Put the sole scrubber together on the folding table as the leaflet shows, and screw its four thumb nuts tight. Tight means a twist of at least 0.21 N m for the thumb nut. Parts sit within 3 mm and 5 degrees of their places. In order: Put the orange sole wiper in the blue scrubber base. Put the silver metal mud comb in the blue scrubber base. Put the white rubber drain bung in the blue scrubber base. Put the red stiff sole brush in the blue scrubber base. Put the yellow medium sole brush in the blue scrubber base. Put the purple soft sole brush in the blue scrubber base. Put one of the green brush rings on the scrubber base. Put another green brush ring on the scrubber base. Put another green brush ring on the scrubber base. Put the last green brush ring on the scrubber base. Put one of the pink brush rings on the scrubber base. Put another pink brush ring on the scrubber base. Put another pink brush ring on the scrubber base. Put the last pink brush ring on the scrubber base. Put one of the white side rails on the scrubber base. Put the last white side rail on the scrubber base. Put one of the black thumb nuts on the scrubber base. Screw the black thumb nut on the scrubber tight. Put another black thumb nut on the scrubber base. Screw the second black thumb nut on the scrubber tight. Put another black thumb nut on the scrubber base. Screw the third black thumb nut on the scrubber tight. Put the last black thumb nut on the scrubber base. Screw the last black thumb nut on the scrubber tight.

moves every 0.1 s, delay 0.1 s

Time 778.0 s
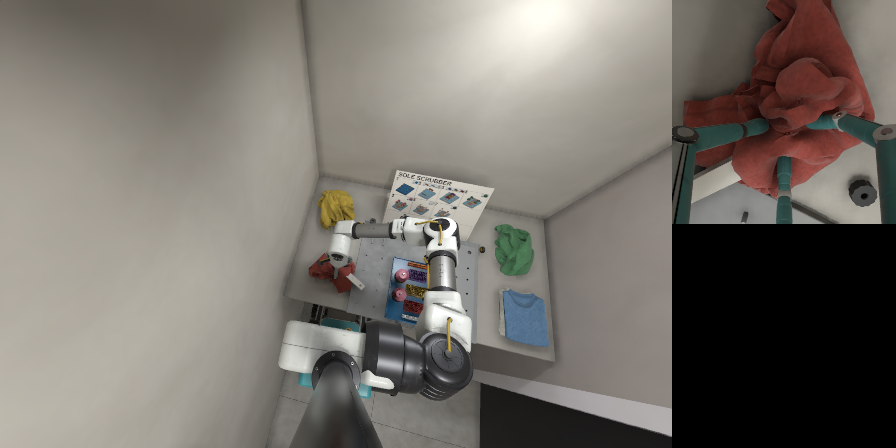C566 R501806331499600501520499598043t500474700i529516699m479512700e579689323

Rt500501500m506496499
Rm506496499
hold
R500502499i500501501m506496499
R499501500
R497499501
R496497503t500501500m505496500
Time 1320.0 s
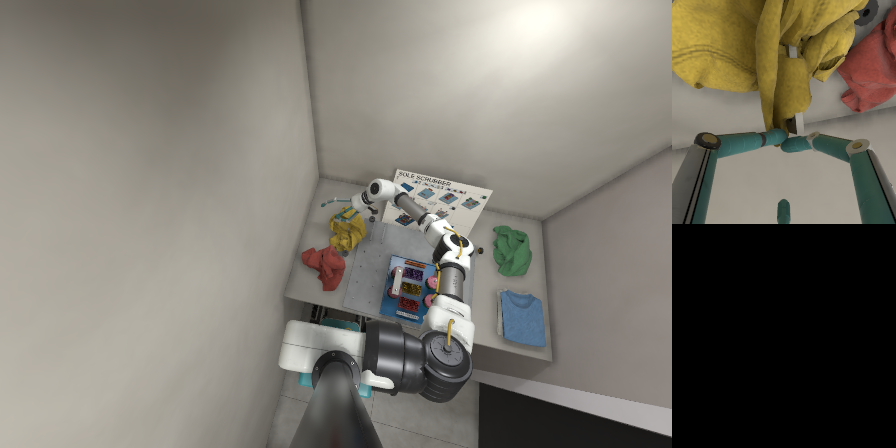C566 R501784384443582499438456435054t500497698i495506693m422545700e588698313

R494502499
hold
hold
hold
hold
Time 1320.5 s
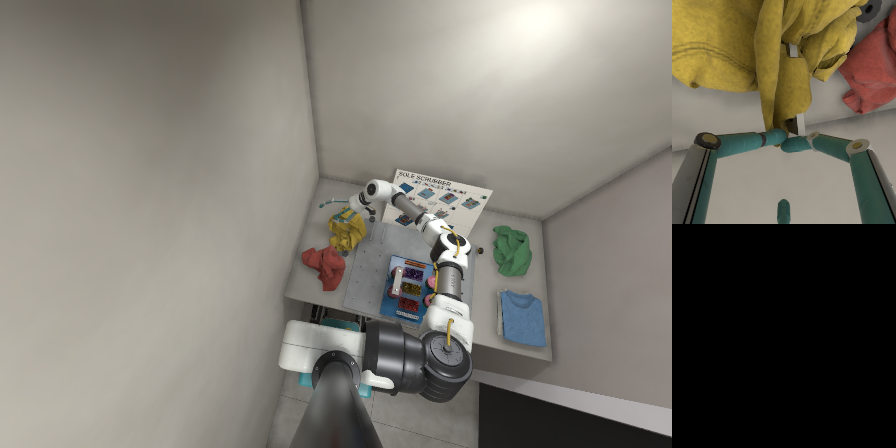C566 R500785384444583499437457435054t500497698i495506693m422545700e587698314

hold
hold
R499498498
hold
hold
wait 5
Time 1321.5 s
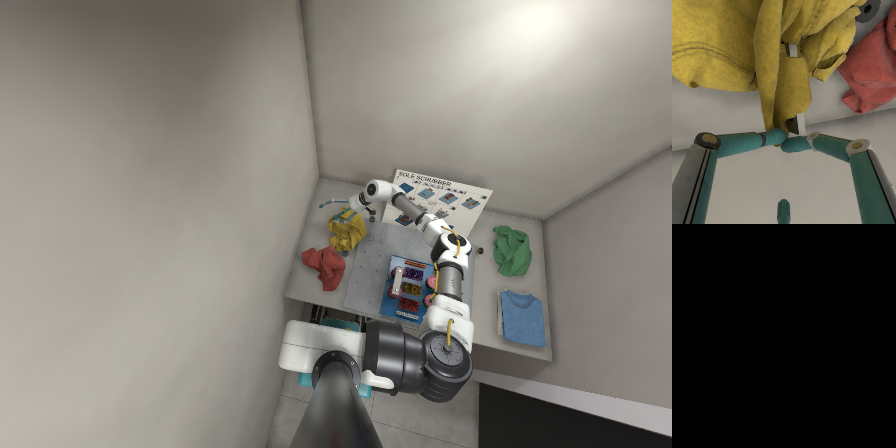C566 R500785384444583499437457435054t500497698i495506693m422545700e588698314

hold
hold
Rm508496500
Rm521488504
Rm524487505
Rm523486503
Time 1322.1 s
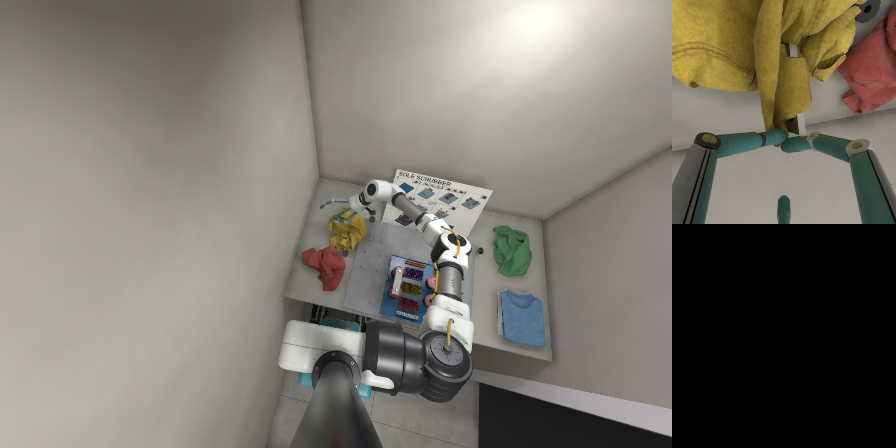C566 R500785384444583499437457435044t500497698i495506693m436537702e588698314

Rm523486501
Rm523486500
Rm523487498
Rm523487496
Rm523487495
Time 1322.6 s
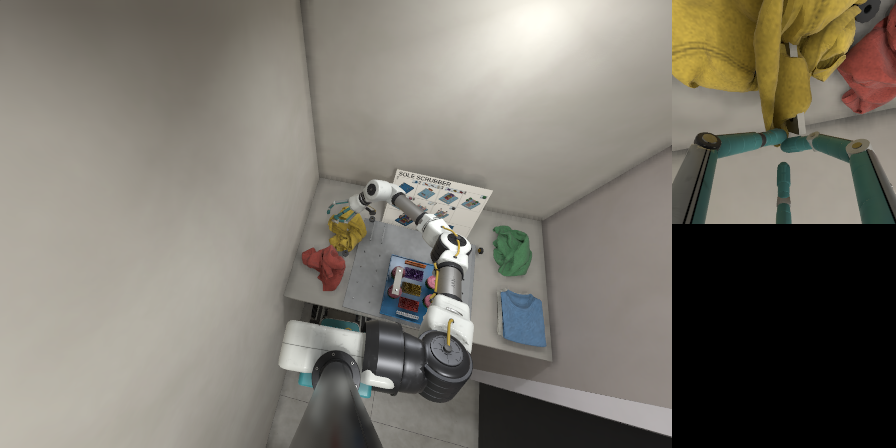C566 R500785384444583499437457435018t500497698i495506693m469518704e588698314

Rm522488493
Rm521488492
Rm520489491
Rm520491491
hold
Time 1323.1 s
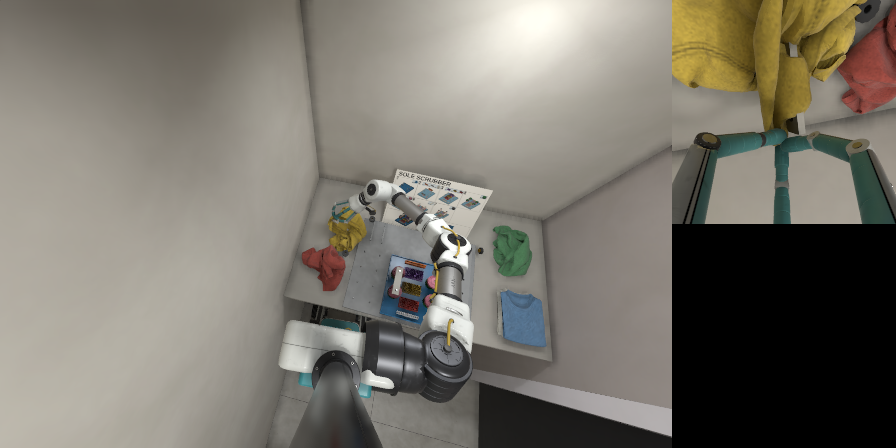C566 R500785384444583499437457435002t500496698i495505693m489503698e588698314

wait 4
R501498499500500498500
R503496498500500496500
R506494497500500494500
R508494495500500492500
R510492495500500490500
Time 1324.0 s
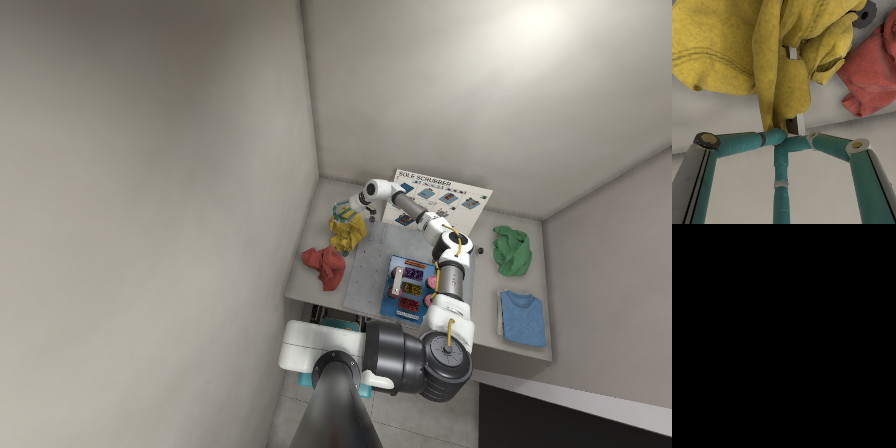C566 R502784384448585499435460435002t500496698i495505693m489503698e589695315

R512492495500500489500
R513491494500500488500
R513492494500500488500
R512492493500499488500
R511493494500499488500
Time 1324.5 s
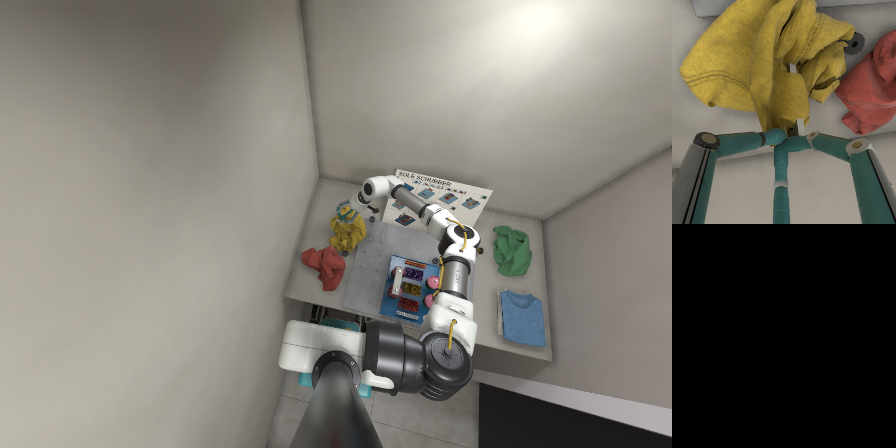C566 R508782382460592500430470435002t500496698i495505693m489502698e591689317

R510494494500500487500
R510495495500500487500
R510497495499500487500
R510497496500500488500
R509498495500500488500
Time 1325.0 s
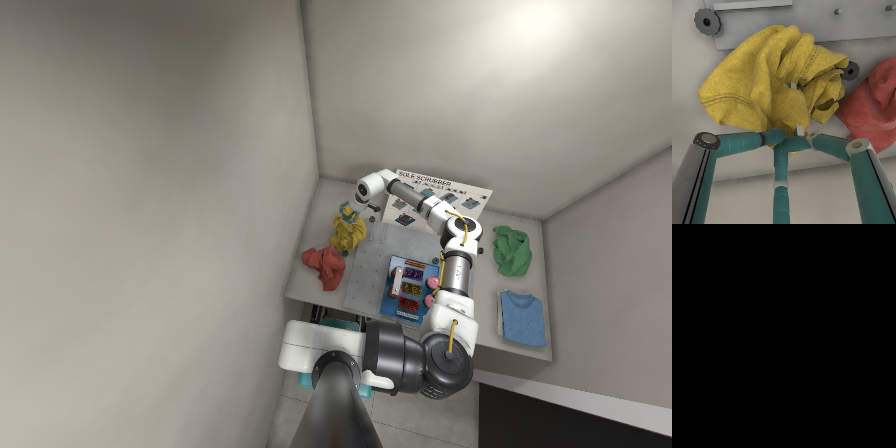C566 R515780380478598499426483435002t500496698i495505693m489502698e589681321

R509498496500500488500
R509499495500500488500
R509499496500500488500
R511502494500500489500
R511504493500500490500
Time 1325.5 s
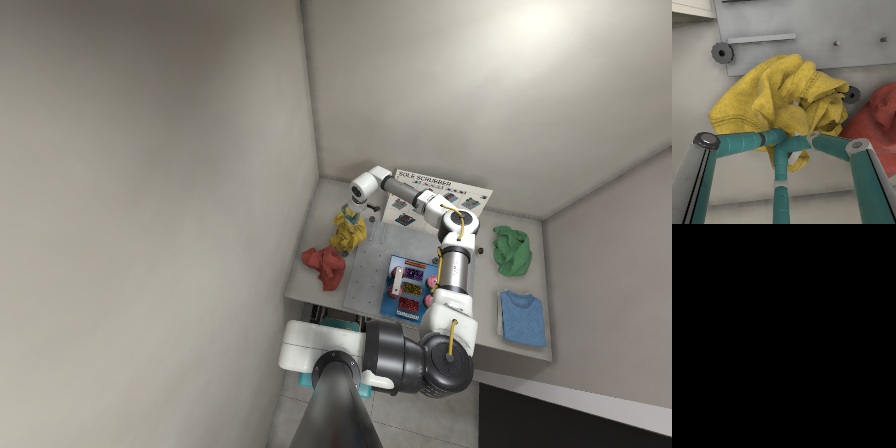C566 R520781378494600499424495435002t500496698i495505693m489502698e586677324

R512507493
R511508494
R510509496
R508508496
R505506497
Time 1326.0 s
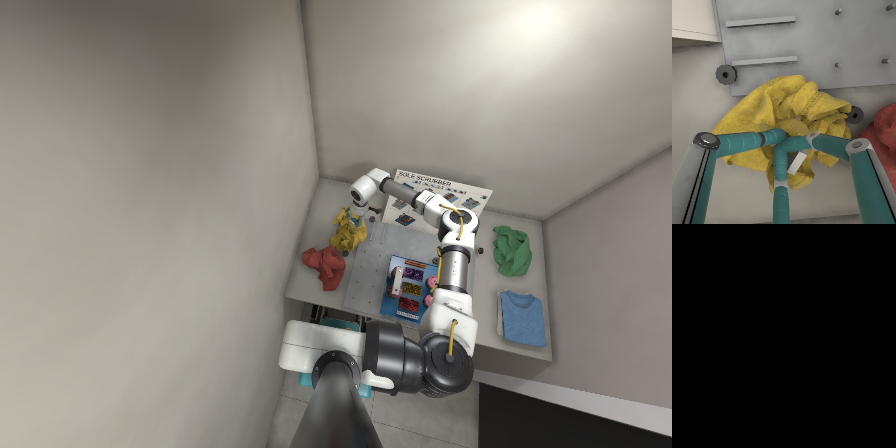C566 R525784376500600499424499435002t500496698i495505693m489502698e587677324

R503504498
R502502498
hold
R500500499
hold
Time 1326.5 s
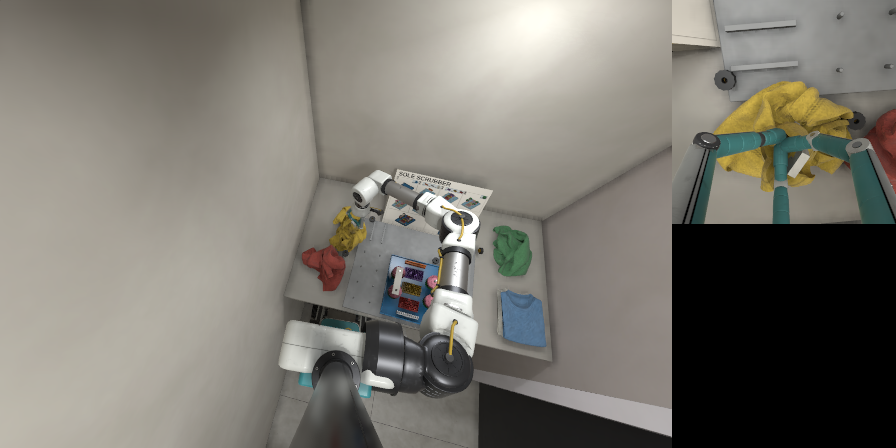C566 R526785376500600499424499435002t500496698i495505693m489502698e588678323

hold
R499502499
R499504499
R498507498
R498508498
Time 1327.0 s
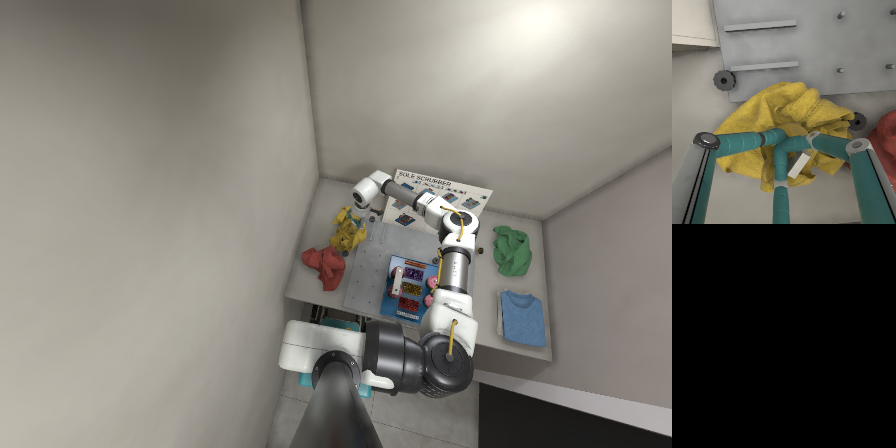C566 R526787376500600499424499435002t500496698i495505693m489502698e587678323

R498508498
R499508499
R499508499
R499508500
hold
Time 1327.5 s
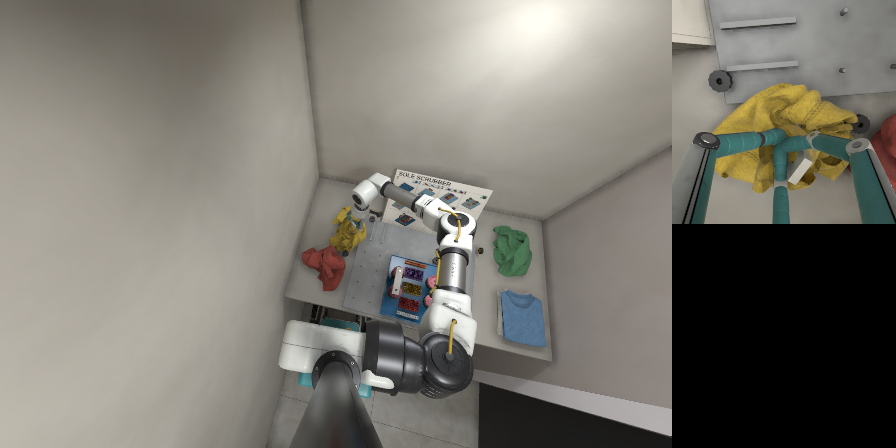C566 R526790376500600499424499435002t500496699i495505693m489502698e586680323

R499503499
hold
hold
Rm519493491
hold
hold
